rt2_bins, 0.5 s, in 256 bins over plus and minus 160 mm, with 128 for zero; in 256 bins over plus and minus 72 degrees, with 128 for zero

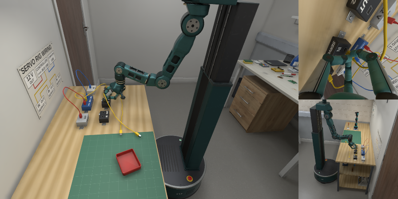R 550 -45 67, 68 6 -73, 73 8 68, 5, tips 0 3 142, 13 7 151, -13 7 151. Base. Camera 324 857 701, -6 -82 -57, -100 3 6

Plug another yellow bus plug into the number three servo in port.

0 127 128 119 128 128 128 205 128 128 128 128 128 128 128 128 128 128 128 128
